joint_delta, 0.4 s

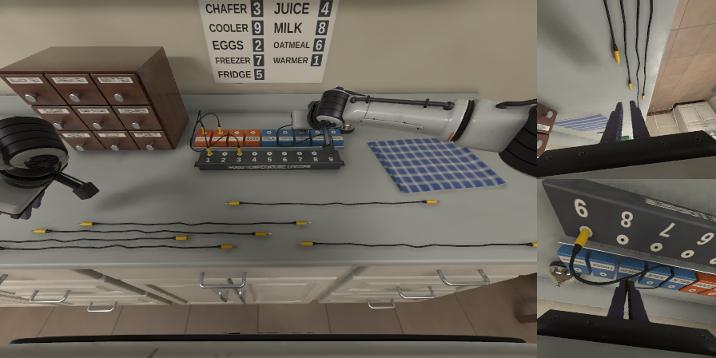R joints 89 27 -102 82 47 -53 69, 704 -120 61, 72 7 -69, -9 100 0, 8. L joints 117 74 -129 120 58 -107 -47, 367 534 86, -1 71 -71, -100 -1 0, 17. Torso joints 400. Base. Head 0 50. Camera 145 0 451, 64 0 -76, 0 -100 0

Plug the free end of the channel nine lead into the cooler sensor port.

R496497496493511501493492 L501498501498502499498500 T499 B500500500
